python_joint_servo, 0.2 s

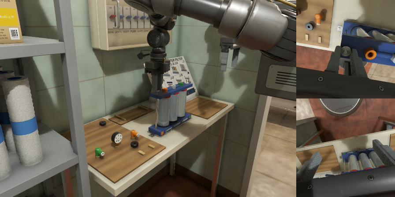R joints 128 -2 -91 132 -61 25 -129, 280 -2 314, 0 0 -100, 0 100 0, 110. L joints 110 24 -114 106 -71 14 -13, 510 184 214, 0 1 -100, -6 -100 -1, 21. Torso joints 756. Base. Camera -16 883 481, 60 -73 -34, -77 -64 1
right.servo_j([2.226, -0.039, -1.594, 2.312, -1.061, 0.433, -2.253])
right.gripper.move(0.110)
left.servo_j([1.926, 0.418, -1.984, 1.854, -1.234, 0.239, -0.226])
left.gripper.move(0.021)
torso.move(0.756)
base.move(0.000, 0.000, 0.000)

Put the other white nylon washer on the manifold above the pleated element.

right.servo_j([2.226, -0.039, -1.594, 2.312, -1.061, 0.433, -2.252])
left.servo_j([1.915, 0.418, -1.987, 1.855, -1.229, 0.226, -0.224])
left.gripper.move(0.012)
